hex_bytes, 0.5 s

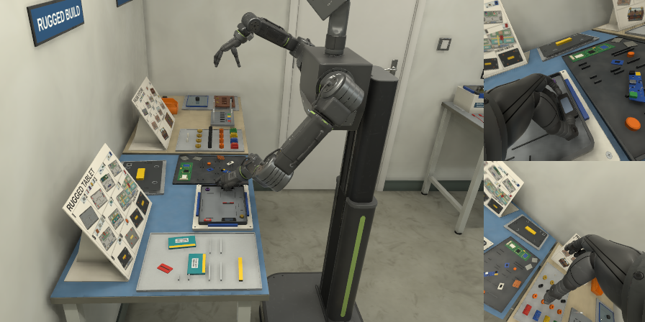R -49 412 1712, 0 100 0, -100 0 -5, 81, tips 13 -10 103, 18 89 104, 3 89 105, -11 90 102, -24 88 86. L -32 854 1421, -6 89 44, 100 3 8, 30, tips 14 -12 91, 13 -69 91, 6 -38 52, -9 -35 47, -18 -35 43. Base. Camera 875, 1 46 89, 100 -3 0

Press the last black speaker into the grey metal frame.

800800800800800800000800800800800800800800800800800800800800800800803819816800800800D27800800800800800800800800800800800800800800800800800800
